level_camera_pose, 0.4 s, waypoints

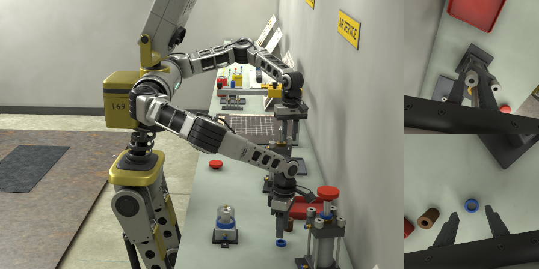R 241 812 1382, 0 100 0, -38 0 -92, 50. L 312 650 1752, 0 100 0, -99 0 -11, 24. Base. Camera 865, 0 34 94, 100 0 0
R560703595500600500462500408050 L578662688500600500401500489024 B500500500

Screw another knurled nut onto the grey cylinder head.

L578666688500600500401500489000
